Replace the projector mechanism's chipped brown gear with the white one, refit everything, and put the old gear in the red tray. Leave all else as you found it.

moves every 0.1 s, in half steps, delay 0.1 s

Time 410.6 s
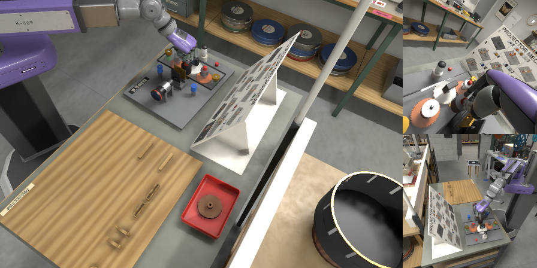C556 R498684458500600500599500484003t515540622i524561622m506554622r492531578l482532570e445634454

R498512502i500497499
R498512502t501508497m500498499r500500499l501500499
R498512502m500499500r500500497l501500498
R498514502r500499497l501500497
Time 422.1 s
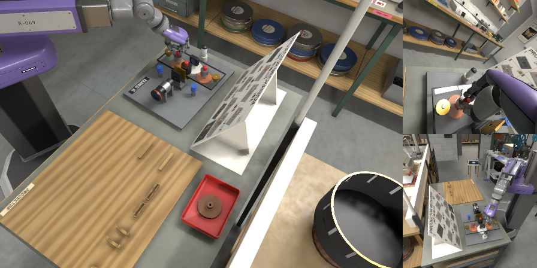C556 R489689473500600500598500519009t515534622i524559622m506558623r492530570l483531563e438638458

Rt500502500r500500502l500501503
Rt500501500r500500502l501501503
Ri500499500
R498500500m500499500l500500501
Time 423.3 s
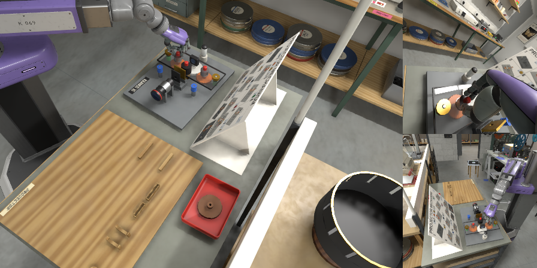C556 R489689473500600500598500519017t515531622i524563623m506563623r492530574l482531566e438638458

R498482498r499501503
R498478496t500504500i500494499m500495499l501501502
R500476498t500505501i500493499m500494500
R500480498t500505500i500494499m500494500
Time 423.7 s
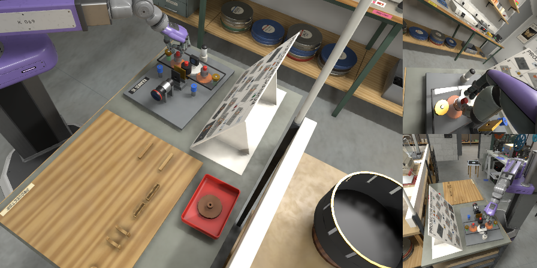C556 R489686473500600500598500519014t515532622i524561623m506562623r491532578l482532570e438636458

Rt500504500i500496499m500495500l500500501
R498498500t501504498m500498499
R498502500t502517493i498492497m499492496r500499497l501499498
R498504500t500501500i500501500m500499500r500499500l501500501
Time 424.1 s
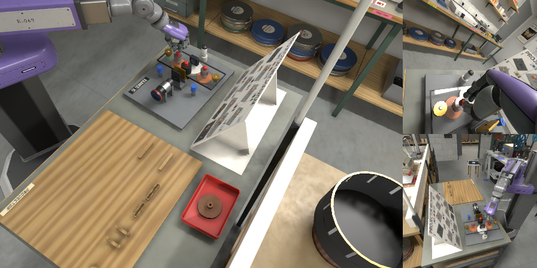C556 R489684473500600500598500519003t515539621i524556621m506557622r491532578l481532570e438634458

R498506498t500505499i499498500m500497499r500500499l501500500
R498510498t503517491i498490497m499491496r500499496l501500498
R498510498t506532478i496481492m499482489l502499496
R498510498t500494503i501503501m501504502r500500501l500501502
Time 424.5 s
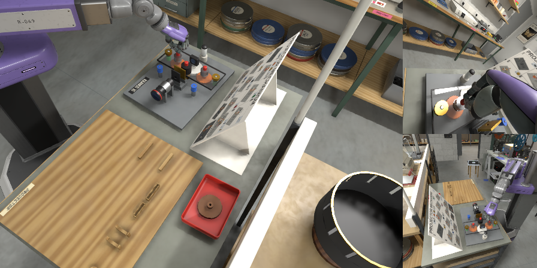C556 R489686473500600500598500519000t515546619i523553621m505551620r491531576l482532568e438635458

R498508498l500501502
R500510498t499491504
R500512500t498491504l500500502
R500514500t498490504m501505503
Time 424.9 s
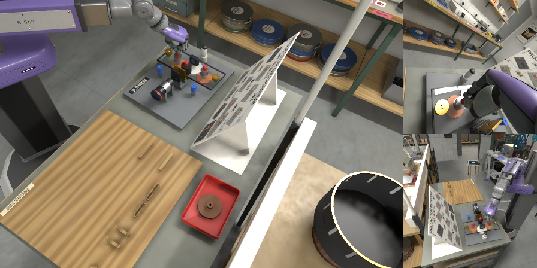C556 R489687473501600500598499519000t517546619i524557622m506552621r491531578l482532569e438636458

R500516500t497489505m501506503
R500516500500500502500t497488505m501507503
Rt497486505m500508504
Rt496485505m500509504
Rt496484506
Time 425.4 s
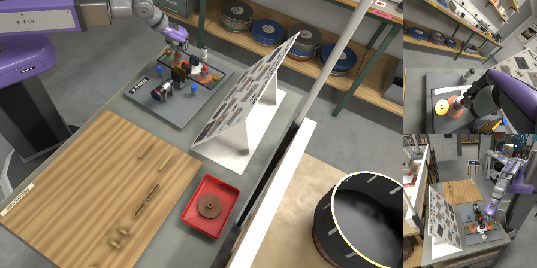C556 R489686473500600500598500519000t517545619i524557622m506553621r491531578l481532570e438636458

Rt497483506m500501500
Rt497479505i500502500m500499498
R502514498t498474505i500505501m500502498
R502510498t498468504i500508501m500506499
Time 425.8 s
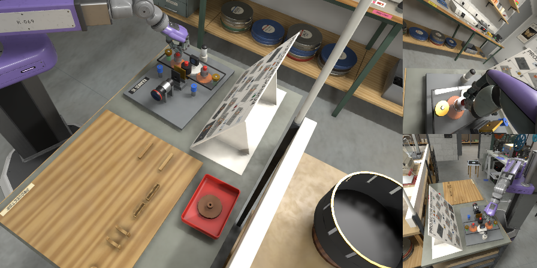C556 R489686473500600500598500519000t515544620i524558622m506559623r491531578l481532570e438636458

R500506498t498464504i500508501m500507500
R498502496t499474502
Rt501505499
R498494498t502515499
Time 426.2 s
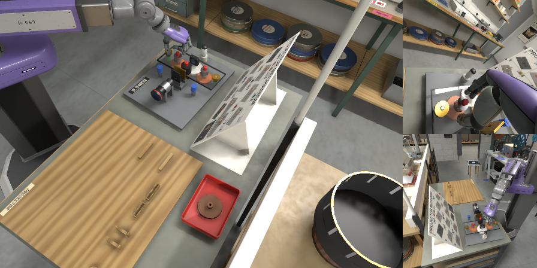C556 R490687473500600500598500519040t513511624i524566623m506566623r491531578l481532570e439637458

R498502500t501514499
R498508500t501505499i500497500m500498500
R498512498t500504499i500494499m500494500
R498512498t500506499i500494499
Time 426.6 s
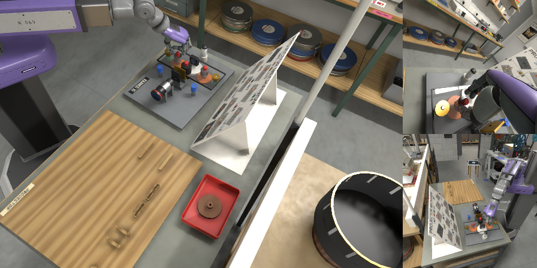C556 R490688473500600500598500519025t515526622i524565623m506566623r491531578l481532570e439637458

Ri500495500m500495500
Rt500505500i500498500
Rt500504500
Rt500504500
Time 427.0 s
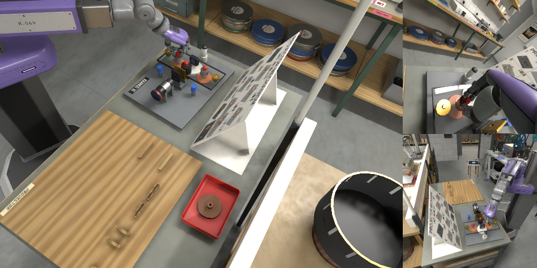C556 R490690473500600500598500519013t515532622i524560622m506560623r491531578l481532570e439638458

Rt500502499i500498500m500498499r500500499
Rt501507498i499496499m500495498r500499497l501500498
R500496498t501508497i499495499m500494498r500499496l502499496
R500494498r500499496
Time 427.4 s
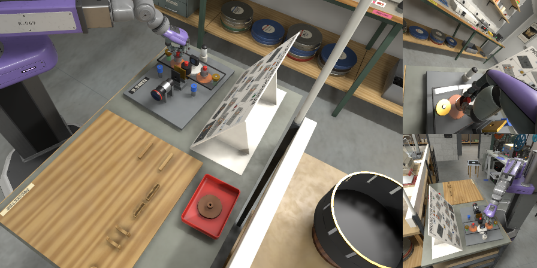C556 R490690473500600500598500519008t515535621i524558622m506558622r491531577l482532569e439638458

R498492498t500508498r500499496l502500496
R498492498r500499496l502500496
Rt500507498r500499496l501500496
Rt500505498i500498499m500497499r500499496l501499496
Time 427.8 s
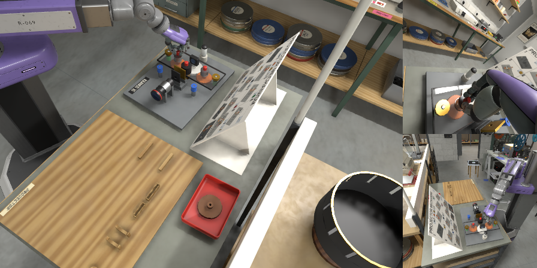C556 R490688473500600500598500519007t515535622i524557622m506557623r491529573l484531563e438637458

Rt500503499i500499500m500498500r500499496l500500498
Rt500502499r500500497l500500501
Rt500502499m500499499r500501499l500501503
Rt500501499i499500500r500501501l500501504
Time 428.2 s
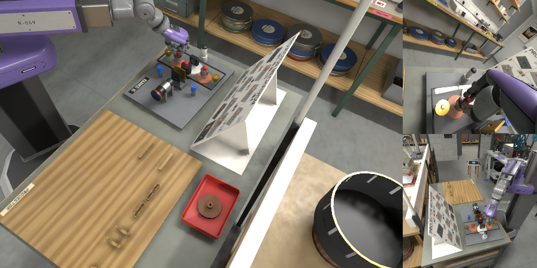C556 R490688473500600500598500519008t515534622i524558622m507557623r492529569l483531561e439637458

Rt500501500m500499499r500501502l500501504
Rr500501502l500501504
Rt500506498i500498499m500497499l500500503
Rt500510497i500496499m499496499r500499496l501500499
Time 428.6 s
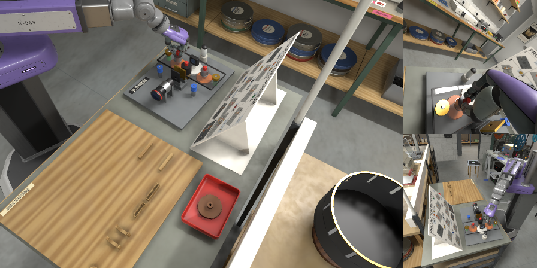C556 R490688473500600500598500519009t515533622i523558622m507557623r492530573l483532565e439637458

R498502500l501500496
R498504500l501500496
Rt500506498m500495498r500499496l501500496
Rt500504498i499497499m500496498r500499496
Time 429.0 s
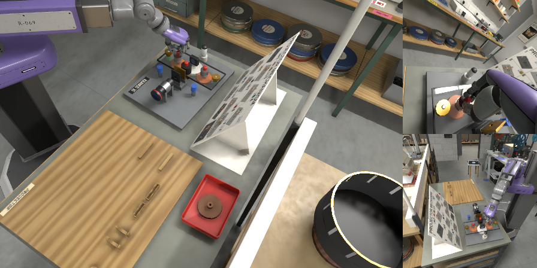C556 R490689473500600500598500519007t515536621i524558622m506557623r492529569l483531561e439638458

Rt500503499i500498500m500497499r500500497l501500500
Rt500502499i500499500m500499499r500501499l500500502
Rr500501501
R500500498t500501500i500499500m500499500r499500500l500500501
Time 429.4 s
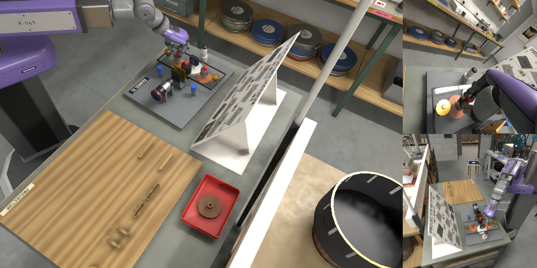C556 R490689473500600500598500519008t515534621i524558622m506557623r492529568l483531560e439638458

R500502498t500501500i499500500m500499500r500499499l500500499
Rt500499500i500501500m500501500
hold
Rt500499500i500502501m500502500
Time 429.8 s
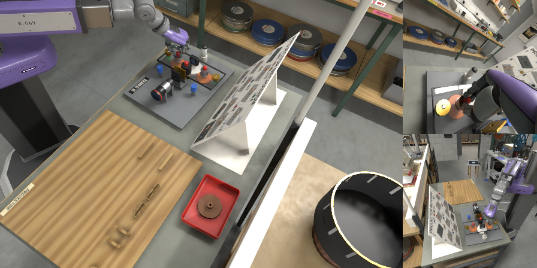C556 R490690473500600500598500519010t515533622i524558622m506558623r492529567l483531559e439638458

Rt500497500i500503501m500503500
R500494500i500503500m500503500
R498488500i500503500m500504500r500501503l500500502
R496482500m500504500r499501506
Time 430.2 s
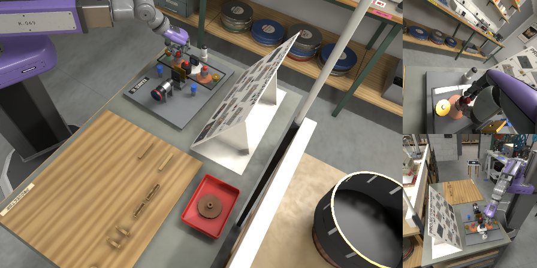C556 R490689473500600500598500519016t514531622i524561623m506561623r492528567l483531559e439638458

R494478500t501502500i500498499m500498500r499503510l500501511
R496476498t501505501i500494499m500495500
R496478498i500497499
R498486498t500505500m500496500
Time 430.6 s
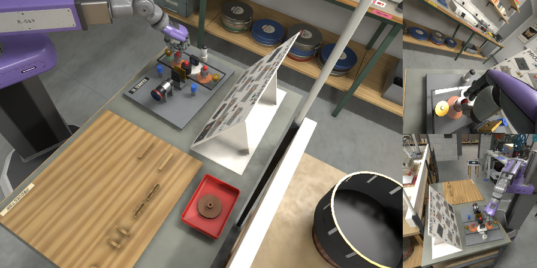C556 R489685473500600500598500519011t515533622i524559622m506560623r491531578l482532569e438635458

Rt500505500i500499500
R500498498t500505498i500497499m500498499
R500500498t502516493i498491497m500492496r500499496l500500498
R500504496t500502499i499500500m500499500r500500499l500501501
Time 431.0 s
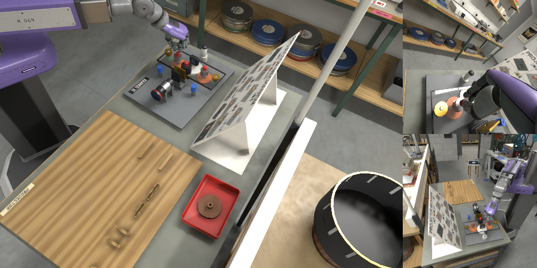C556 R489684473500600500598500519001t515540621i524556621m506556622r491532578l482532570e438634458

R498508498t501509496i499497499m500495498r500499498l500500499
R498510498t503521489i498489496m499490495r500499496l501500498
R498510498t505530481i497483493m499484491l501499496
R498508496t504524486i498486495m499488493r500499496l501499496
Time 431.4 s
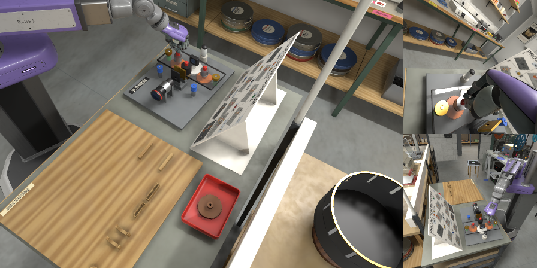C556 R489686473500600500598500519000t516547618i523554621m506551621r491531575l483532567e438635458

R498506496t499492504i501503501m501506503r500501503l500501505
R498508498t499489505i500501501r500501503l500500503
R500510498r500501503
R500512498t498489504r500500501l500501502
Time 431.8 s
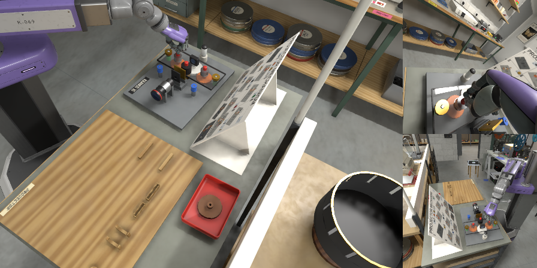C556 R489687473500600500598500519000t517548618i524557622m506550620r491531577l482531568e438636458

R500514500t497487505
R500516500t497486506l500501502
Rt496484506m501507503
Rt496482506m501508503l500500501
Rt495480506m501509504
Rt495479507m501511505
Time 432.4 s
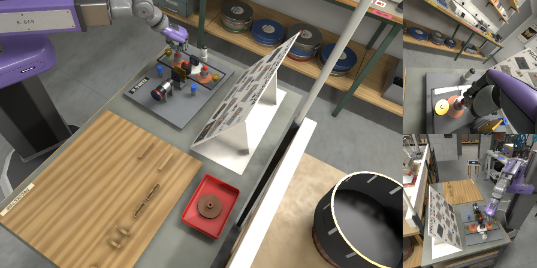C556 R489687473500600500598500519000t517547618i524557622m506550620r491531578l482532570e438636458

R500512498t495473506i499503500m501516504
R502508498t494467506i500506501m501522504
R500504498t495461504i500509501m500518501
R498500498t495461503m500504499
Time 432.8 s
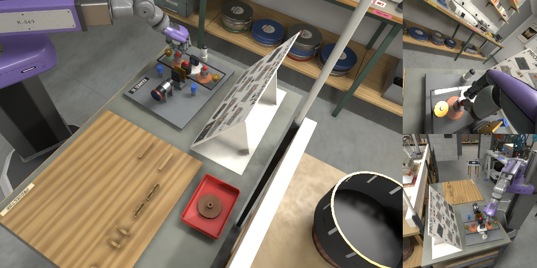C556 R490687473500600500598500519019t514531623i524561623m507568624r491531578l482532570e439636458

Rt501498499m500497499
Rt503515499m500495499
R498500498t503518499
R498506498t502511499
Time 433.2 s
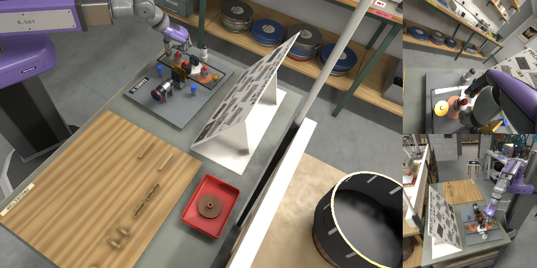C556 R490687473500600500598500519032t514520623i524566623m507568623r491531578l482532570e439636458

R498512500t501494499i500497500m500497500
R500512500t500494500i500496500m500495500
R500510500t500499500i500495500m500495500
Rt500506500i500495499m500495500
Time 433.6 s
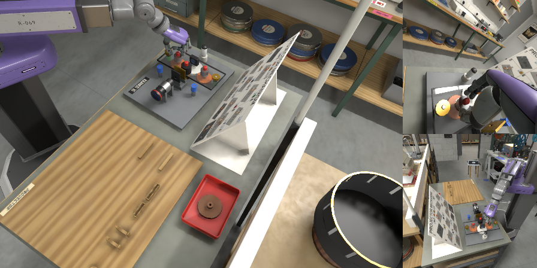C556 R490689473500600500598500519028t515520622i524564623m507564623r491531578l482532570e439638458

Rt500510499m500496500
Rt500511500
Rt500506500
Rt500505500
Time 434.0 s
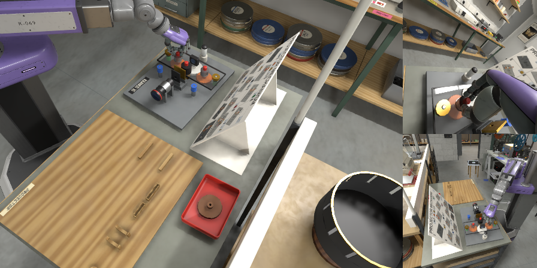C556 R490689473500600500598500519013t515531622i524559622m507559623r491531578l482532570e439638458

Rt500504500
R498496500
R498494500t500500499
R500492498t500505498i499503501m500498499r500500499
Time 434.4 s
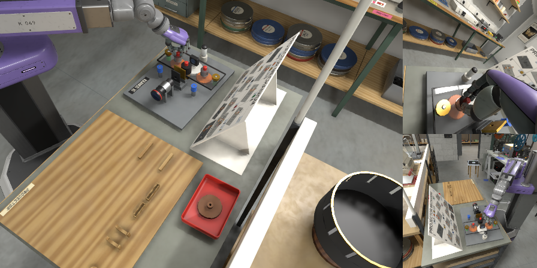C556 R490689473500600500598500519010t515534623i524559622m507559623r491531578l482532570e439638458

R500494498t501508497i499502500m499496498r500499496l501500497
Rt500505499i499502500m500498499l501499496
Rm500498499r500499496
Rr500499496l501500497
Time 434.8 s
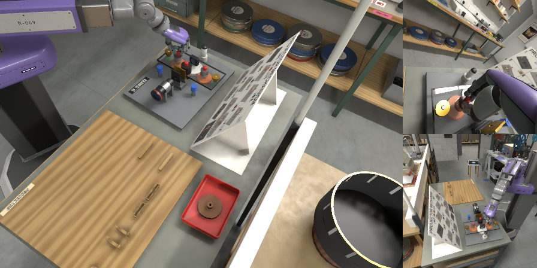C556 R490689473500600500598500519010t515536622i523562622m506559622r492531575l483531567e439637458

Rr500499496
Rr500499496
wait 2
R500500498r500500498
R500502498
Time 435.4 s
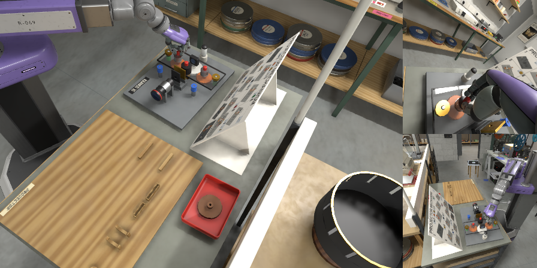C556 R490688473500600500598500519010t515535622i523562622m507559622r492529571l483531564e439637458

R498502498
R498502498
Rt500506498i500499500m500497499r500500497l501500500
Rl501500499
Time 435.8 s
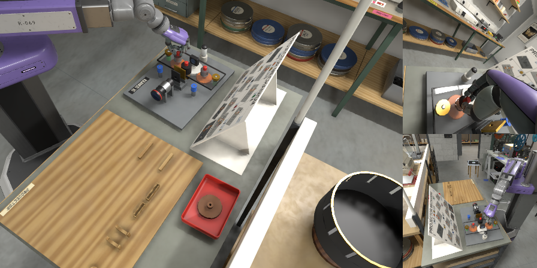C556 R490689473500600500598500519010t515535622i523562622m507558622r492530571l483531563e439638458

Rr500500497l501500499
Rt500503499m500499500r500500499
R498500500t500499500i500501500m499500500r500500501l500500501
R498502500m500501500
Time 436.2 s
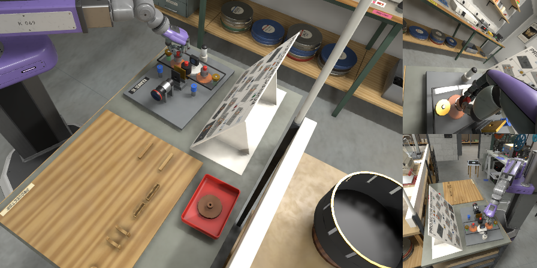C556 R490689473500600500598500519010t515535622i523561622m507559623r492530570l483531562e439638458

Rt500499500i500502500
Rt500499500i500502500m500502500
R498496498t500499500i500502500m500502500
R498494498t500498500
